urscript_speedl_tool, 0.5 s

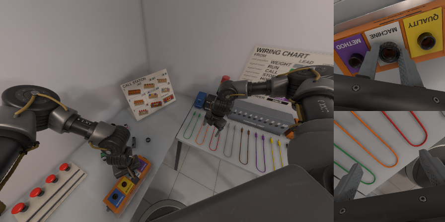R 275 588 422, 0 100 0, 53 0 -85, 89. L -179 634 183, -1 100 0, -88 -1 -47, 30. Base. Camera 1460, 0 71 70, 100 0 0

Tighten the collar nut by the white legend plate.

speedl(in_tool([0.000, 0.000, 0.000, 0.00, 0.00, 0.00]), a=5) # right
rq_move(48) # right
speedl(in_tool([0.000, 0.000, 0.000, 0.00, -0.01, -0.09]), a=5) # left
rq_move(162) # left
set_base([0.000, 0.000, 0.000])
